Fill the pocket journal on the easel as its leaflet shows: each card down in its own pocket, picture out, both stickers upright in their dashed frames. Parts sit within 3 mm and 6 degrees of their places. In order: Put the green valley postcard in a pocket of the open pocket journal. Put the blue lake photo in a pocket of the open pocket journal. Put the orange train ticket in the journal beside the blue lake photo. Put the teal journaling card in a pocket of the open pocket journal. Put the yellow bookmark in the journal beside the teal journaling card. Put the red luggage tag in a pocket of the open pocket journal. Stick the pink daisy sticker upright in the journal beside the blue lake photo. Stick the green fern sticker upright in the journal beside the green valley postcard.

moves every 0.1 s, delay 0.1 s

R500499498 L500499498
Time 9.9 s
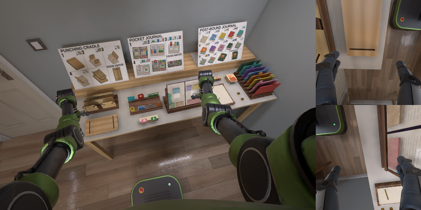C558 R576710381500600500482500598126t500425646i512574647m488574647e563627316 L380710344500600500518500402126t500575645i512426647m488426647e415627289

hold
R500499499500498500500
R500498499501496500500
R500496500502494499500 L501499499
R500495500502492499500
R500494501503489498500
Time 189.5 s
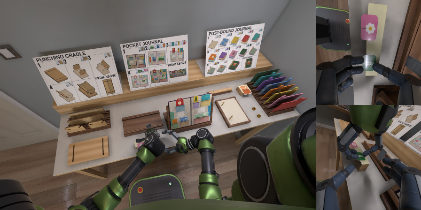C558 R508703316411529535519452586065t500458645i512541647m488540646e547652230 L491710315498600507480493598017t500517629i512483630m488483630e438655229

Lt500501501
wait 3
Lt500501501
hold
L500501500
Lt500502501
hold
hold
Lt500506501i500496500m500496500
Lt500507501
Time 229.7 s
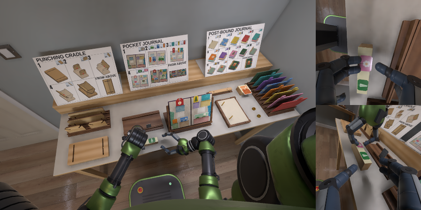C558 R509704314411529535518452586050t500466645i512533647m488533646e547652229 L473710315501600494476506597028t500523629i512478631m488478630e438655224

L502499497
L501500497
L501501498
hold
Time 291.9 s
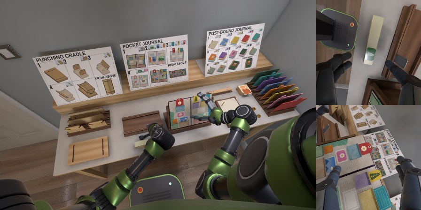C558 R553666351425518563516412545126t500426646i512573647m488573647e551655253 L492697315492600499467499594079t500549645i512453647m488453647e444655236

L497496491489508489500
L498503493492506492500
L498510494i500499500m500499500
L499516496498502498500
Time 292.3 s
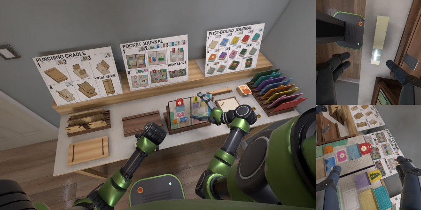C558 R553666351425518563516412545126t500426646i512573647m488573647e551655253 L492697312502599487476513596084t500551645i512450647m488450647e443655235

L499518497
L499516498
L499513499
hold
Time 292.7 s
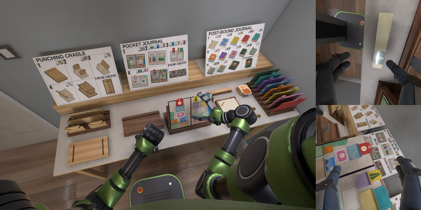C558 R553666351425518563516412545126t500426646i512573647m488573647e550655253 L492702311503599486477514596084t500551645i512450647m488450647e442655234

hold
hold
L499500499
hold
hold
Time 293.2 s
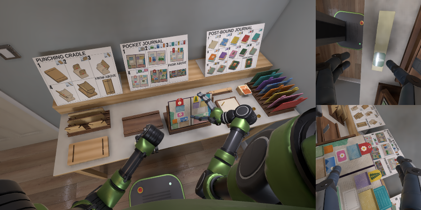C558 R553666351425518563516412545126t500426646i512573647m488573647e551655253 L491704311503599486477514596084t500551645i512450647m488450647e442655234

hold
L500501499
L500502499
L500503499
L500503499
L500503499
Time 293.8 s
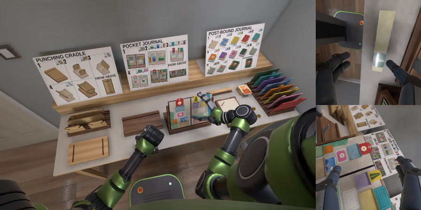C558 R553666351425518563516412545126t500426646i512573647m488573647e551655253 L492705311503599486477514596084t500551645i512450647m488450647e442655234

L500503498
L500503498
L500503497
L500502497
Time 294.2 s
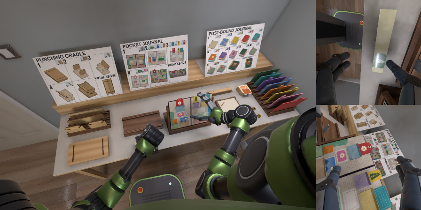C558 R553666351425518563516412545126t500426646i512573647m488573647e551655253 L492706311503599486477514596084t500551645i512450647m488450647e442655233

L500501496
L500500495
hold
L500500496t500500501
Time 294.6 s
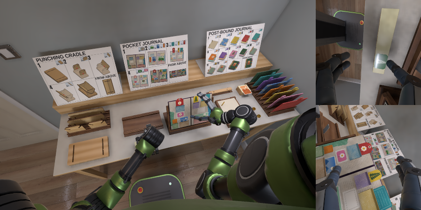C558 R553666351425518563516412545126t500426646i512573647m488573647e551655253 L492706310503599486477514596085t500552645i512450647m488450647e441655233

hold
Lt500498501
hold
Lt500496500
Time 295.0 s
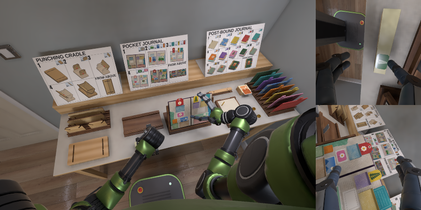C558 R553666351425518563516412545126t500426646i512573647m488573647e551655253 L492706310503599486477514596086t500553645i512450647m488450647e441655233

hold
Lt500496500
Lt500496500
Lt500495500
hold
L500499497
Lt500495501
L500498496t500494501
hold
L500498496
L500497497t500492501
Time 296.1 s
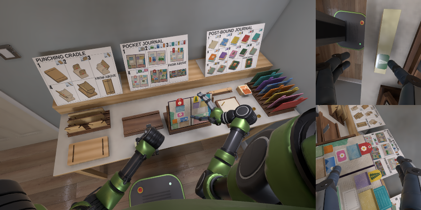C558 R553666351425519563516412545126t500426646i512573647m488573647e551655253 L492706309503599486477514596087t500554645i512450647m488450647e441655232

L500497497
L500497497t500491500
Lt500491500
L500498497t500491500
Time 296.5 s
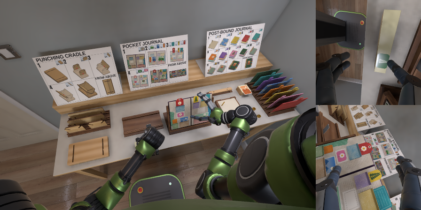C558 R553666351425518563516412545126t500426646i512573647m488573647e551655253 L492705309503599487477514596085t500552645i512450647m488450647e441655232

hold
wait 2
Lt500499500
hold
Lt500501501
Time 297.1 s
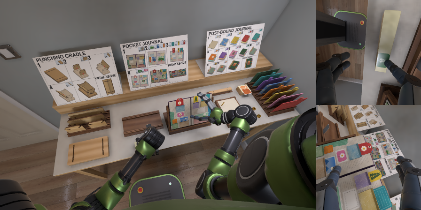C558 R553666351425518563516412545126t500426646i512573647m488573647e551655253 L492705309503599487477514596080t500547646i512450647m488450647e441655232

Lt500502501
L499500499t500502501
L499498500501500500500t500503500
L499496501502500500500t500505500i500498500m500498500
L498495502505500501500t500506500
L498494504506500501500t500506499i500497500m500497500
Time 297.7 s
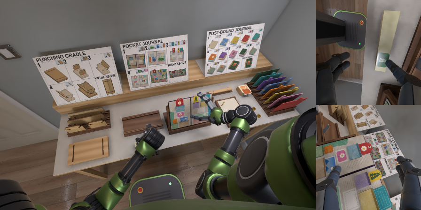C558 R552666351425518563516412545126t500426646i512573647m488573647e551655253 L492704310502599490477510597087t500552646i512449647m488449647e441655232

L498496505508500502500i500497500m500497500
L498497506508500502500t500505500i500495500m500495500
L498499507508500502500
L498499507508500502500t500503500i500496500m500496500
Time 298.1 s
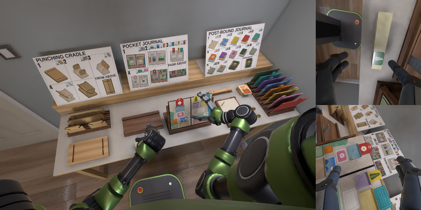C558 R553666351425518563516412545126t500426646i512573647m488573647e551655253 L491703312500600497477503597096t500558646i512444647m488444647e440655231

L498500506507500501500
L498500504506500501500
hold
hold
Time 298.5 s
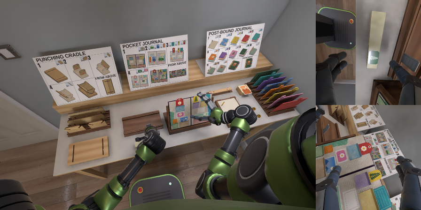C558 R552666351425518563516412545126t500426646i512573647m488573647e551655253 L491703314499600504477496597099t500559645i512442647m488442647e439655230

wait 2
Lt500501500i500499500m500499500
Lt500505501i500495501m500495501
Lt500511501i500489501m500489501
Lt500512500i500489500m500488500
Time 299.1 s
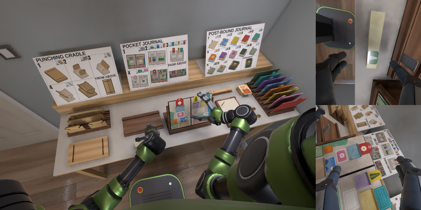C558 R553666351425518563516412545126t500426646i512573647m488573647e551655253 L491703314499600505477495597111t500565646i512436648m488436648e439655230

Lt500511499i500490499m500490499
Lt500506499
hold
hold
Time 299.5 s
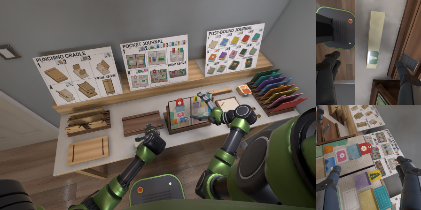C558 R553666351425518563516412545126t500426646i512573647m488573647e551655253 L491703314499600505477495597126t500575645i512426646m488426647e439655230

hold
L500500499501500500500t500497501i500502501m500502501
Lt500491503i500507502m500507502
L499501500502500501500t500492500i500508500m500508500
L498502502503500501500t500490499i500510499m500510499
L498504503t500492499i500509499m500509499
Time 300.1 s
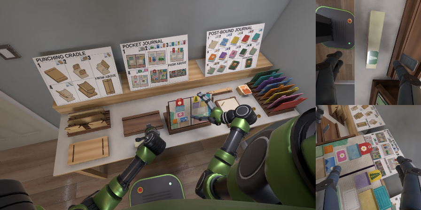C558 R553666351425518563516412545126t500426646i512573647m488573647e551655253 L491703315498600507477493597109t500564646i512437647m488437647e438655230

L498505503502500500500t500490499i500510499m500510499
L498506504t500490500i500511500m500511500
L498507504t500490500i500512500m500511500
L498508503t500489500i500512500m500512500
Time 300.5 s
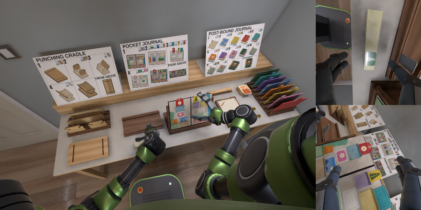C558 R553666351425518563516412545126t500426646i512573647m488573647e551655253 L490705316498600508477492597087t500553646i512449647m488448647e439655230

L499508502t500489500i500512500m500512500
L499508500t500489500i500512500m500512500
L500508500t500489500i500512500m500512500
L500507499t500489500i500512500m500512500
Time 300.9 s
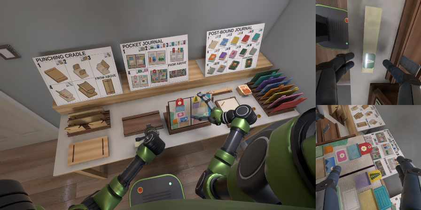C558 R553666351425518563516412545126t500426646i512573647m488573647e551655253 L490709317498600508477492597056t500538646i512465647m488465647e439655230

L500505499t500498500i500502500m500502500
L500503498t500491498i500506499m500506499
Lt500496500i500504500m500504500
Lt500494499i500505499m500505499
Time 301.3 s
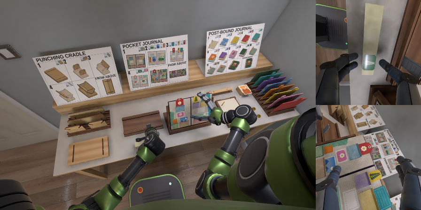C558 R553666351425518563516412545126t500426646i512573647m488573647e551655253 L490710317498600508477492597043t500530645i512471646m488470646e439655230

Lt500487497i500511498m500511498
Lt500496499i500503499m500503499
Lt500503501i500498501m500498501
L499499499t500503502i500497502m500498502
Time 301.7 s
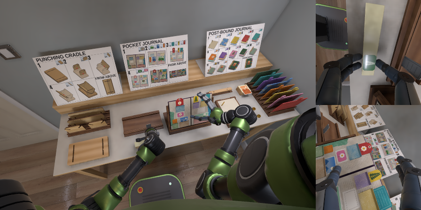C558 R553666351425518563516412545126t500426646i512573647m488573647e551655253 L490710317498600508477492597036t500527645i512474646m488474646e439655230

L499499500i500499501m500499501
L499499501t500498500i500501500m500501500
L499499501t500490497i500508498m500508498
Lt500496499i500503499m500503499
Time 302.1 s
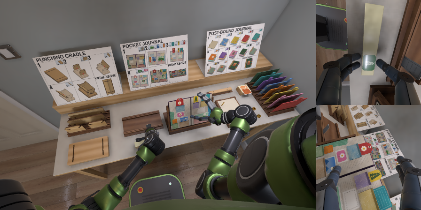C558 R553666351425518563516412545126t500426646i512573647m488573647e551655253 L490710317498600508477492597028t500522644i512477646m488477646e439655230

Lt500490497i500508498m500508498
Lt500490497i500509498m500509498
Lt500483494i500514496m500514496
Lt500481492i500516495m500516495
Lt500480492i500517495m500517495
hold
Li500517494m500517494
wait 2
L500498499502500501500
L500498499504500501500
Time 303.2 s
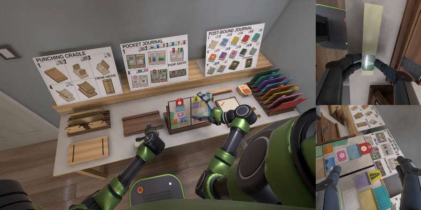C558 R553666351425518563516412545126t500426646i512573647m488573647e551655253 L490710317498600508477491597025t500520644i512479646m488479646e439655230

L500497499505500501500
L500497498506500501500
L500497498506500501500
L500497498506500501500
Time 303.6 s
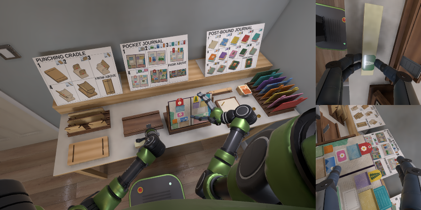C558 R552666351425518563516412545126t500426646i512573647m488573647e551655253 L490710317497599514477486596025t500521644i512479646m488479646e438655229

L500496499505500501500
L500496499505500501500
hold
hold
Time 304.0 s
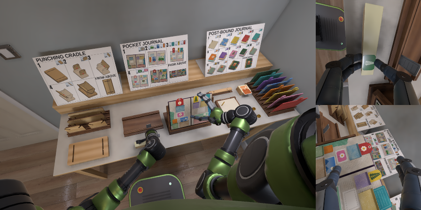C558 R553666351425518563516412545126t500426646i512573647m488573647e551655253 L490709317496598517477482596025t500521645i512479646m488479646e437655228

hold
hold
L500497499502500501500t500475488i500519493m500519493
L500497499504500501500i500520493m500520493
L500497499505500501500t500474488
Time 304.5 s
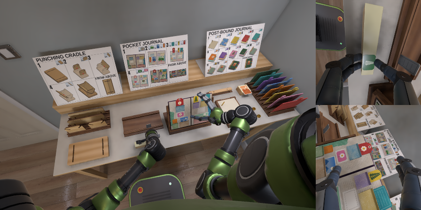C558 R553666351425518563516412545126t500426646i512573647m488573647e551655253 L490709317495598518477481596025t500521644i512479646m488479646e436655228

L500497499506500501500
L500497499506500501500t500475488
L500499498505500501500t500479490i500522491m500522491
L499500499504500501500t500483492i500521492m500521492
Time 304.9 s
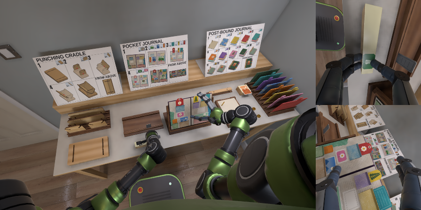C558 R553666351425518563516412545126t500426646i512573647m488573647e551655253 L490709317494597525478474594017t500513642i512479646m488479646e435655227

L499500500504500501500t500485493i500519493m500519493
L499499500t500486494i500517494m500517494
Li500516495m500516495
Lt500487495
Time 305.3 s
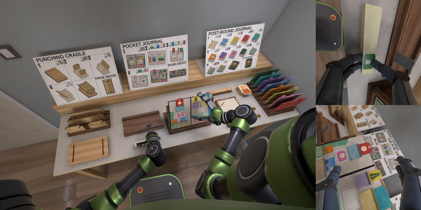C558 R553666351425518563516412545126t500426646i512573647m488573647e551655253 L490709317494596528478471593017t500514642i512480646m488480646e434655227

Li500515495m500515495
Lt500488495
Lt500490496i500514496m500514496
Lt500495498i500507498m500507498
Lt500500499i500501500m500501500
Lt500502500i500499500m500499500
Lt500503500i500498500m500498500
L499501500t500503501
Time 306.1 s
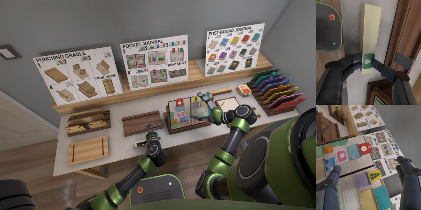C558 R553666351425518563516412545126t500426646i512573647m488573647e551655253 L490708317494596529478471593022t500515642i512476647m488476647e434655227

hold
Lt500511502i500493500m500493500
L499499499499500500500t500515502i500491499m500491499
L499497498497500499500t500515502i500492500m500492500
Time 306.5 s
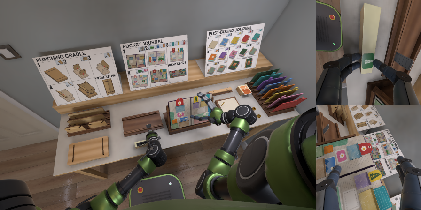C558 R553666351425518563516412545126t500426646i512573647m488573647e551655253 L490708317494596528478471593041t500527645i512469646m488469646e434655227

L499495498494500499500t500512501i500493500m500493500
L500493497491500498500t500508500i500495500m500495500
L500491497489500497500t500511500i500491500m500490500
L501490497487500497500t500507500i500494500m500494500
